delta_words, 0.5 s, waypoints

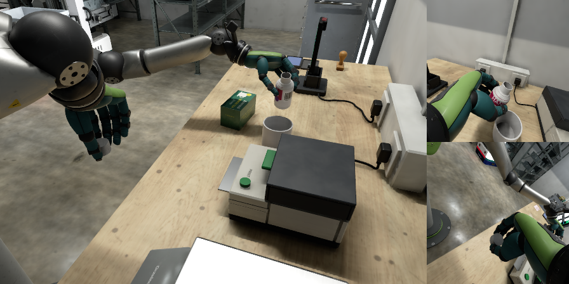R -194 293 390, 0 100 0, -17 0 98, 22, tips 16 29 124, 20 65 126, 4 65 125, -12 60 121, -27 62 109. L 183 348 711, 35 62 -70, -94 24 -26, 36, tips 17 -22 124, 21 -73 125, 4 -74 125, -13 -72 122, -28 -67 110. Camera 502, -1 59 81, 100 1 0

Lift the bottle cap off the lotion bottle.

R right 0 close 15t502528489i500479492m500491497r500500500l500500500 L left 1 down 9 near 3 tipaway 15 tipright 6 close 15t504454479i499527491m501517495r501506498l500500500
